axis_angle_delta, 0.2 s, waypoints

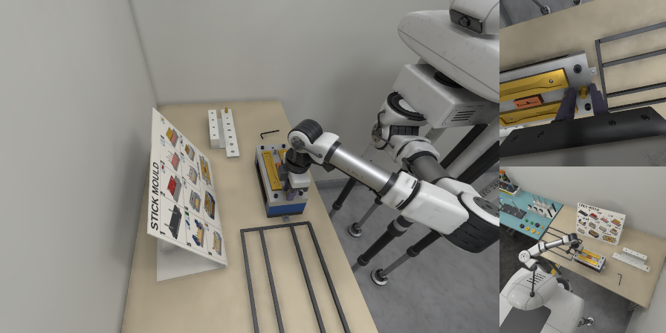R 588 92 969, 1 1 -100, 2 100 1, 26. Base. Camera 813 497 1564, -16 -65 -74, -98 17 5

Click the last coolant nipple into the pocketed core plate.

position: 0.0 0.0 0.3
base: 0.0 0.0 0.0
